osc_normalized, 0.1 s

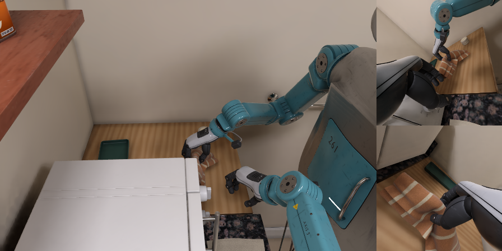R 424 -268 989, 9 -1 -100, 99 -12 9, 5, tips 16 36 123, 21 56 125, 5 58 125. L 333 -43 1068, 13 -22 -97, -49 84 -26, 35, tips 15 -21 124, 21 -72 125, 4 -71 125. Base. Camera 542 472 1704, -10 -79 -60, -99 13 0

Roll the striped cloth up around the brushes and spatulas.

[0.039, -0.015, 0.024, -0.005, -0.029, 0.005, 1.00, 0.000, 0.000, 0.000, 0.001, -0.011, -0.009, 0.001, -0.008, -0.002, 0.000, 0.000, 0.000, 0.000, 0.000, 0.000, 0.26, 0.000, 0.000, 0.000, 0.000, 0.000, 0.000, 0.000, 0.000, 0.000, 0.000, 0.000, 0.000]
